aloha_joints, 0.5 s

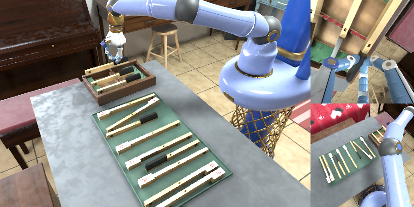R joints 17 70 -63 59 62 73 19, 529 -429 105, 9 -7 -99, 2 -100 7, 4, tips 0 -14 145, 5 7 143, -5 7 144. Torso joints 543. Base. Camera 878 526 675, -39 -65 -65, -86 52 0
[0.300, 1.229, -1.095, 1.029, 1.082, 1.279, 0.340, 0.03, 0.000, -0.014, 0.145, 0.005, 0.007, 0.143, -0.005, 0.007, 0.144, 0.543, 0.000, 0.000, 0.000]

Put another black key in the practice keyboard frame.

[0.298, 1.240, -1.082, 1.044, 1.088, 1.255, 0.330, 0.24, 0.000, 0.016, 0.124, -0.025, -0.015, 0.112, 0.027, -0.015, 0.111, 0.543, 0.000, 0.000, 0.000]
